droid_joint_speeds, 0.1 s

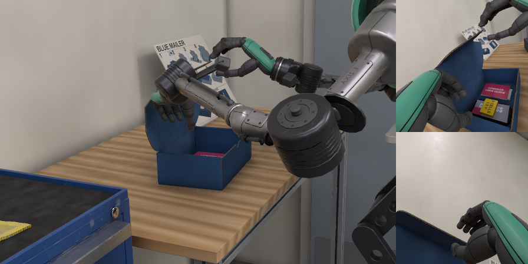R joints 26 37 -58 123 -64 -54 94, 500 -30 270, 92 21 -32, 33 0 94, 28, tips 15 26 124, 21 68 125, 4 69 125, -12 70 122, -27 71 109. L joints 25 54 -26 106 94 -46 -18, 490 146 172, 6 -50 -86, -73 57 -38, 29, tips 15 -25 124, 21 -68 125, 4 -69 125, -13 -69 122, -28 -71 109. Torso joints 350. Base. Camera -140 1225 484, 47 -84 -26, -88 -48 -3

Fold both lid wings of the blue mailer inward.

[0.39, 0.75, 0.47, 0.35, 2.29, 0.29, -0.34, 0.71, 0.000, 0.000, 0.000, 0.000, 0.000, 0.000, 0.000, 0.000, 0.000, 0.000, 0.000, 0.000, 0.000, 0.000, 0.000, 0.08, 0.28, 0.02, 0.22, -0.64, 0.16, 1.73, 0.70, 0.000, 0.000, 0.000, 0.000, 0.000, 0.000, 0.000, 0.000, 0.000, 0.000, 0.000, 0.000, 0.000, 0.000, 0.000, 0.011, 0.000, 0.000, 0.00]
